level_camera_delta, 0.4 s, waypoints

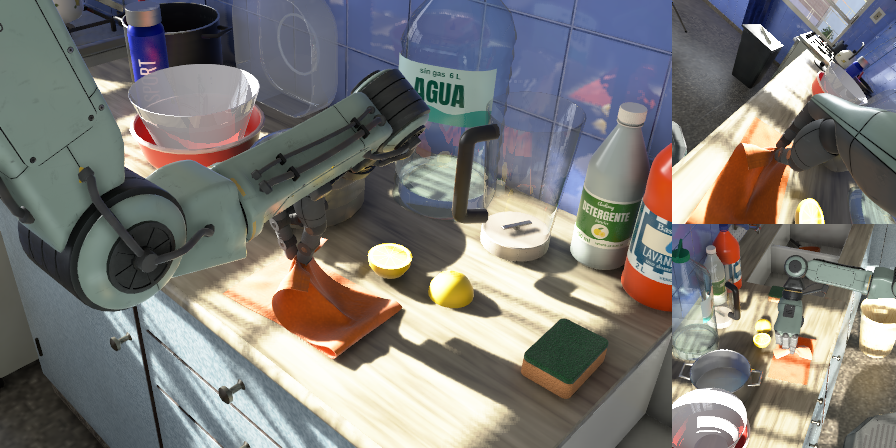R -49 566 789, 0 100 0, -75 0 66, 0, tips 18 46 148, 22 64 151, 8 54 76, -14 52 68. Camera 643, 0 55 83, 100 0 0

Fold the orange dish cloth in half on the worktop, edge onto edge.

R488510510491509492501t503509498i502488496m500499501r500499500
